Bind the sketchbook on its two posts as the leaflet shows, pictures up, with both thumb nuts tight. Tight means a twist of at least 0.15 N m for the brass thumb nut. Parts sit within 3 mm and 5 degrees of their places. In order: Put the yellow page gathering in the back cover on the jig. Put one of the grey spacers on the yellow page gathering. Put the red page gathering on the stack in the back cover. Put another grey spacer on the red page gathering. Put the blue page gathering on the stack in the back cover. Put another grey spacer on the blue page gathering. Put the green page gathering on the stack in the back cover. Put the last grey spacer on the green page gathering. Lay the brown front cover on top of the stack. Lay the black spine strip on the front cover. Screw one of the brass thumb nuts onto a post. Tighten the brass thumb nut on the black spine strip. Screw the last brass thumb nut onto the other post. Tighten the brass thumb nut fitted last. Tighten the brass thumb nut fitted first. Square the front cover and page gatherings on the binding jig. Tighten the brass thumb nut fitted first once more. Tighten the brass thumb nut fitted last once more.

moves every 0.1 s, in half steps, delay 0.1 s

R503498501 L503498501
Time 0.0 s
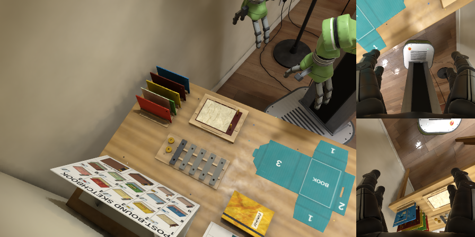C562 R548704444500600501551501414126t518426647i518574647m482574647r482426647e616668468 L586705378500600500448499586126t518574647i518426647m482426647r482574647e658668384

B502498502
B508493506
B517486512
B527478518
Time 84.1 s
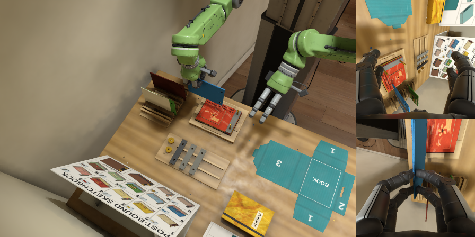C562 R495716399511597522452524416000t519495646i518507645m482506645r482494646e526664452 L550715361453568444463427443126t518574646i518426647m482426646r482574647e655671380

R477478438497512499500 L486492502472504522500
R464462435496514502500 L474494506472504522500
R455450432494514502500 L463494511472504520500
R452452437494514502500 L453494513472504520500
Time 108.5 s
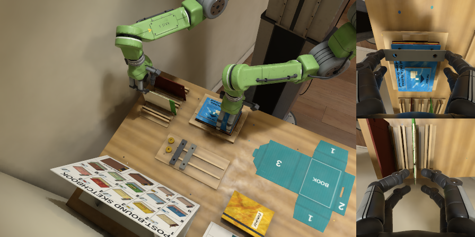C562 R445719399501600500451501413020t519482646i518518647m482518646r482482647e509663442 L526740372500600500451500413104t519559648i518438647m482433647r482568647e601686391

L503504501
L504502498
hold
hold
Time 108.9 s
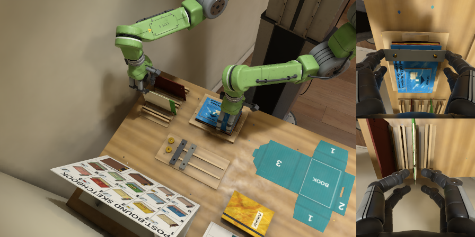C562 R445719398501600500451501413020t519482646i518518647m482518646r482482647e509663443 L527741372500600500451500413104t519559648i518438647m482433647r482568647e601686391

hold
L501500502
L501502502
L500504500
L499506498
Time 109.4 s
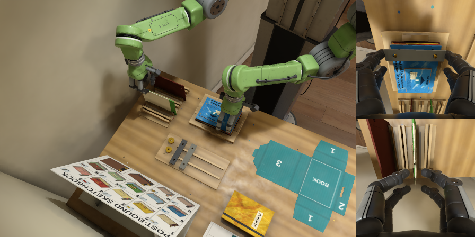C562 R445719399501600500451501413020t519482646i518518647m482518646r482482647e509663443 L526741372500600500451500413104t519559648i518438647m482433647r482568647e601686391

L500510500
L501512502
L502514504
L501514502
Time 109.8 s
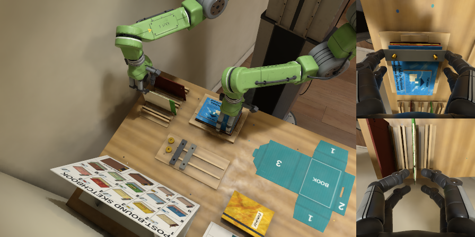C562 R445719398501600501451501413020t519482646i518518647m482518646r482482647e509663442 L526744372500600500451500413104t519559648i518438647m482433647r482568647e601687391

L501512502
L502508499
hold
hold
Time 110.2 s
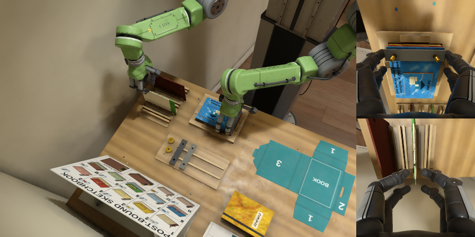C562 R445719398501600501451501413020t519482646i518518647m482518646r482482647e509663442 L526746372500600500451500413104t519559648i518438647m482433647r482568647e601687391

hold
Lt500497501i500504501
Lt500499500i500500501
Lt500501500i500499500m500499500r500501500
Lt500502500i500499500m500498500r500502500
Lt500503500i500498500m500497500r500503500
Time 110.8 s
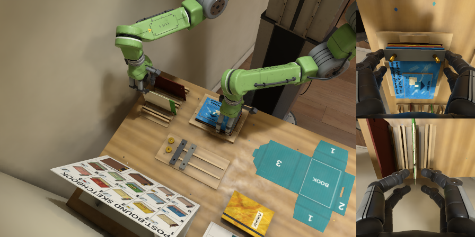C562 R445719398501600500451501413020t519482646i518518647m482518646r482482647e509663443 L526746372500600500451500413107t519559648i518436647m482432647r482568647e601687391

Lt500503500i500497500m500497500r500503500
Lt500508500i500493500m500496500r500504500
Lt499508499m500498500r500502500
Lt499506499m500501500r500500501
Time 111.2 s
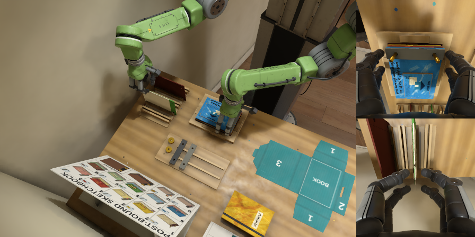C562 R445719398501600500451501413020t519482646i518518647m482518646r482482647e509663443 L526746372500600500451500413117t519565648i518432647m482428646r482572646e601687391

Lt499503499m500501500r500499500
Li500499500
Lt500501500
hold
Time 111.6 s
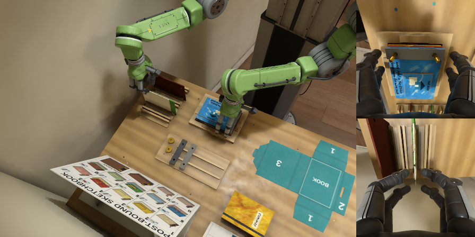C562 R445719398501600500451501413020t519482646i518518647m482518646r482482647e509663443 L526746372500600500451500413126t518572647i518428647m482428647r482572646e601687391

hold
R503504501i500499499r500502499 L501494502t500502500i500498500m500498500r500502500
R503510501t500506498i500490496m500491497r500511496 L500488500
R502518499t500501500i500498500m500499500r500503500 L500478500
R502526499t500504499i500495499m500494499r500506499 L500468500
R502530499t500511496i500485494m500484494r500515494 L499462503
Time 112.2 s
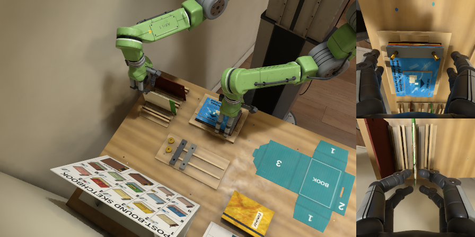C562 R445721398501600500451501413011t519485645i518512645m482514645r482488645e509664442 L526744372500600500451500413126t518574647i518426647m482426646r482574646e600687391

R501528502t500500501i500499500m500499500r500501500 L498462501500498500500
R503528501i500506503m500506503r500493503 L499464503
R503528503 L501466502
R504520500 L503474501
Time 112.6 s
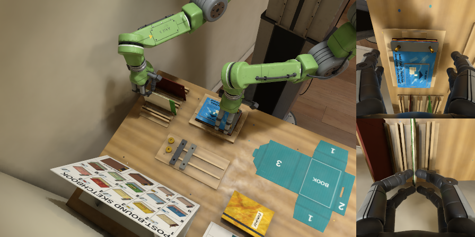C562 R445727398501600501451501413006t519487646i518510645m482511645r482491645e509666442 L525736372500600500452499412126t518574647i518426647m482426646r482574646e599686390

R504512500 L500482500
R502504499i500501500r500499500
hold
hold
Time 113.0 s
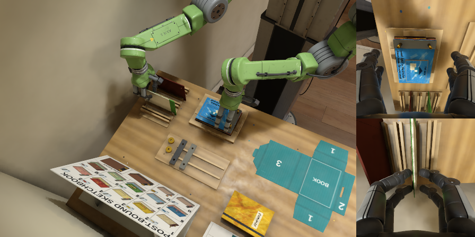C562 R445731398501600501451501413013t519485647i518514647m482515647r482486647e509668443 L525733372500600500452500412126t518574647i518426647m482426646r482574646e599685390

hold
Rt500505500i500495500m500494500r500505500 L503498501
hold
Rt500505500i500495500m500494500r500505500
Rt500505500i500495500m500494500r500506500
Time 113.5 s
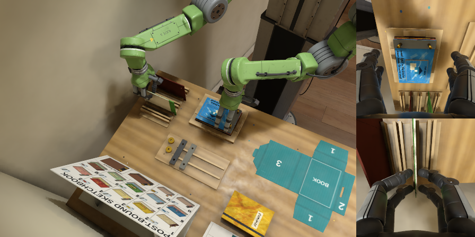C562 R445730398501600500451501413007t519489647i518512647m482511647r482488647e509668443 L525733372500600500452500412126t518574647i518426647m482426646r482574646e599685390

R503500501t499500500i500495500m500499500r500501500
R503500501t500512494i500482491m500481490r500518491
Rt500524485i500466477m500464476r500535477
Rt500532478i500457465m500456464r500544464
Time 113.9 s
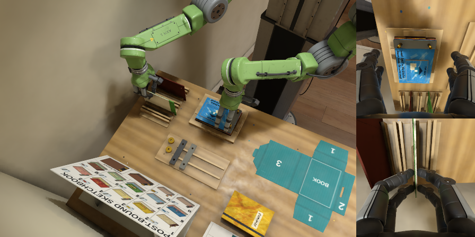C562 R445730398501600500451501413001t518491646i518508647m482508647r482491647e509668443 L525733372500600500452500412126t518574647i518426647m482426646r482574646e599685390

Ri500458465m500456464r500542467
Rt500529480
Rt500528481
hold
hold
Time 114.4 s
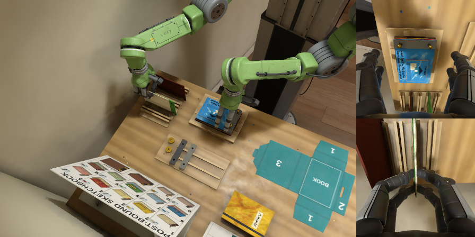C562 R445730398501600501451501413000t518494645i518507646m482507646r482493645e509667442 L525733372500600500452500412126t518574647i518426647m482426646r482574646e598685390

R502496499 L501494502495500504500
R501492502 L499488503492502506500
R501484502 L499480503483504511500
R501476502 L496472502479504517500
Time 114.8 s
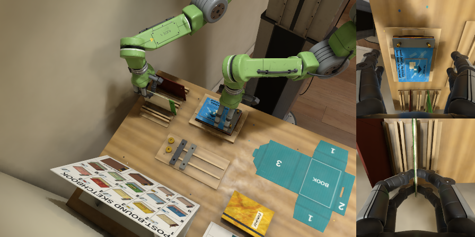C562 R445730399501600501451502413000t518494645i518507646m482507646r482493645e509667442 L524731372497600496451495413126t518574647i518426647m482426646r482574646e600685390

R500472500 L496466502474504522500
R500468500 L497464499472504522500
R502458499 L496464500472504520500
R504448498 L492468501474504520500
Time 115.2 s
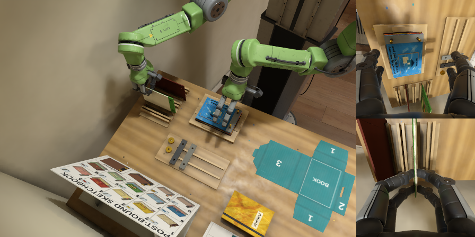C562 R445724399501600501451501413000t518493645i518506645m482506645r482493646e509666443 L523724372483596478451472417126t518574647i518426647m482426646r482574646e607685391

R506446498i500460468m500459467 L489476500474506522500
R506446498 L485482500472506522500
R506446500 L481488497472504522500
R504446500 L480490498472504522500
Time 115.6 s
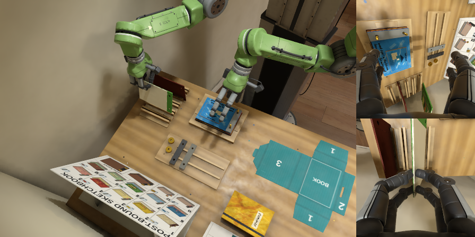C562 R446714398500600500451500413000t518493645i518506645m482505645r482493646e509662442 L519719371468586461454450427126t518574647i518426647m482426646r482574646e613685391

R503448501 L479492496472506522500
R504450500 L479492496472506522500
R510454494 L479492496472504522500
R515458485502502499500e495486489 L479492496472504522500e508504492
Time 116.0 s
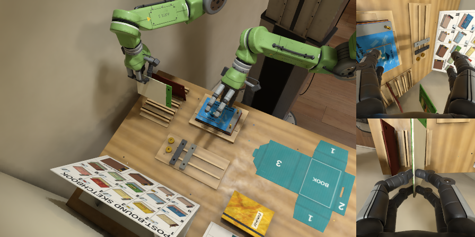C562 R446703398500600500451500413000t518493645i518506645m482505645r482493646e509658442 L514717369455572447461431439126t518574647i518426647m482426646r482574646e617686389

R525472470505506496500t500530479m500460467r500542465 L479494496472506522500
R531486459507510495500 L481494495472506522500
R535492455507512495500 L478492494472506522500
R538494456507512495500 L478492494472504522500
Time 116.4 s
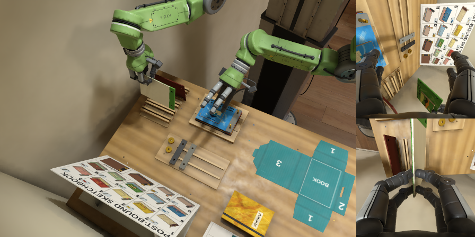C562 R451699392503600504447505416000t518493645i518506645m482505645r482493646e508655439 L509715368444552436471415456126t518574647i518426647m482426646r482574646e618687387

R538494456507512495500 L480492493472504522500
R539496458506512493500 L481494495472506520500
R541494457504512494500 L481496495472506520500
R541494457505512496500 L481496495472504522500
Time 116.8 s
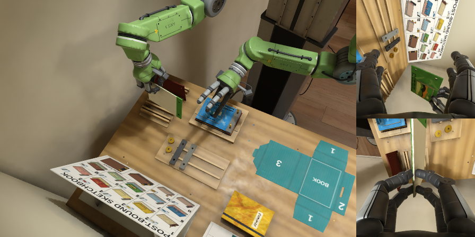C562 R459698383507599508440511421000t518493645i518506645m482505645r482493646e507653434 L504713366435530430483405474126t518574647i518426647m482426646r482574646e618688386

R540494455505512496500 L480494493472504522500
R539496453507512495500i500461469m500460469e498482468 L480494493472506522500
R539494453506512493500 L482494492474506520500
R539492458504510494500 L482496494475504519500
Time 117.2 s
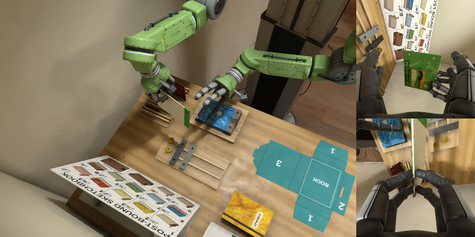C562 R467697373511599512434516427000t518493645i518506645m482505645r482493646e507650428 L499712365430506429498400494126t518574647i518426647m482426646r482574646e615690387

R530492468503508497500e500486478 L486496497480504515500
R518496482 L489496500487504510500
R510496492 L496498502493502505500
R504498500500502500500
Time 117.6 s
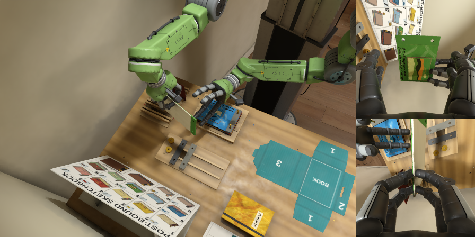C562 R472696367513598514431519430000t518493645i518506645m482505645r482493646e506647423 L496711364428491431506400506126t518574647i518426647m482426646r482574646e612691389

hold
L500498500
Lt500498500i500502500m500502500r500498500
L497498497t500496501i500506502m500506502r500493502
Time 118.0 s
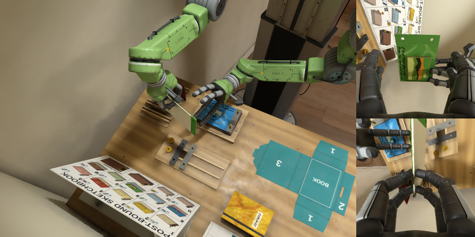C562 R472696367514598514430520431000t518493645i518506645m482505645r482493646e506647422 L496711364428491431507400506126t518574647i518426647m482426647r482574646e612691389

L492496492t500499500i500502499m500501500r500499500
L485496485i500500499
L478496479r500502499
L477496475499500503500
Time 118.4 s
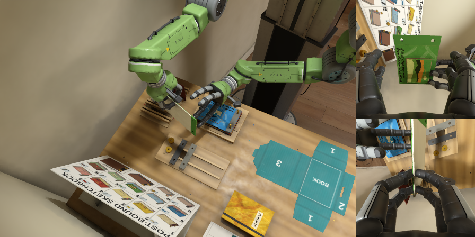C562 R472696367514598514430519431000t518493645i518506645m482505645r482493646e506647422 L494710361429491431507400506126t518572647i518429647m482428647r482572647e611691389

L476496473
L474494474
Rt501531479m499461470r499542464 L476492478
L482492484
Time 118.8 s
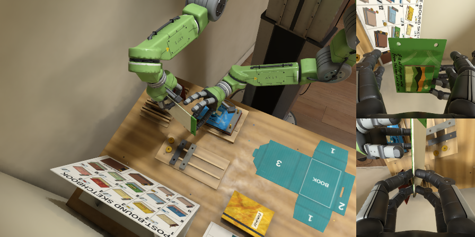C562 R472696367514598514430519431000t518493645i518506645m482505645r482493646e506647422 L488709356429489431508401507126t518572647i518428647m482428647r482572646e606692391

L491494489
L497496493
L499498498
hold
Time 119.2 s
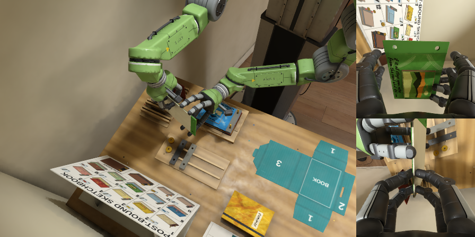C562 R472696367514598514430519431000t519493645i518506645m482505645r482493646e507647422 L486709353429489431508401507126t518572647i518428647m482428647r482572646e604692391

hold
hold
hold
L502498504
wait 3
Lt500495500i500505500m500505500r500495500
Rt500531478i500461470r500543463
Lt500495500i500505500m500504500r500495500
